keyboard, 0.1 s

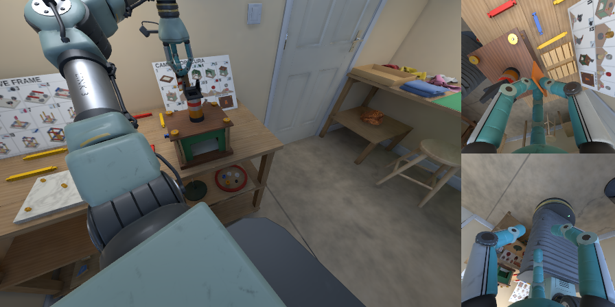R 514 283 -207, -19 96 22, -77 0 -64, 49, tips 0 -33 147, 28 16 147, -28 16 146. L -180 184 610, 0 100 3, -49 -2 87, 1, tips 0 11 146, 5 -4 146, -7 -4 145. Base. Head 50 45. Camera 491, 0 71 71, 100 0 0

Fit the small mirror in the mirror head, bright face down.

L> d9 r16 s14 i5 e1 j2 x1
